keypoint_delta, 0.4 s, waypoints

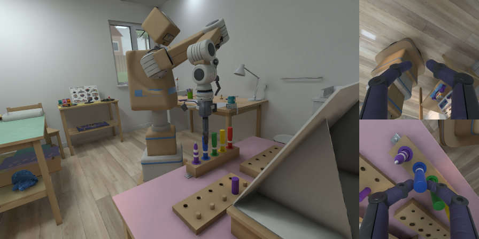R 83 242 622, 0 100 0, 15 0 99, 14, tips 0 -14 145, 0 16 146. L 250 168 1378, 0 100 0, 91 0 -41, 23, tips 0 20 146, 0 -20 147. Base. Camera 364, -2 25 97, 100 6 0

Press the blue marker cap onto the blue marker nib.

R500499499497500480503500522t500488500i500509500 L500500499504499499496499502t500501500i500499500 B500500500
